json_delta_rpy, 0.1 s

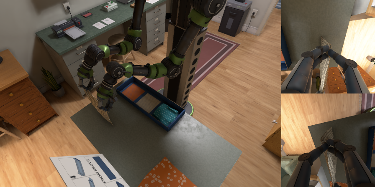R 658 -93 198, 21 -1 -98, -98 6 -21, 0, tips 0 -7 146, 12 5 147, -12 5 147. L 659 118 197, 20 2 -98, 98 8 21, 0, tips 0 7 147, 12 -4 148, -12 -6 148. Base. Camera 828 678 950, -38 -52 -77, -75 65 -7

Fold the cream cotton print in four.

{"right": {"position": {"x": -7.4, "y": -0.1, "z": -4.7}}, "left": {"position": {"x": -7.3, "y": 0.0, "z": -4.4}}}
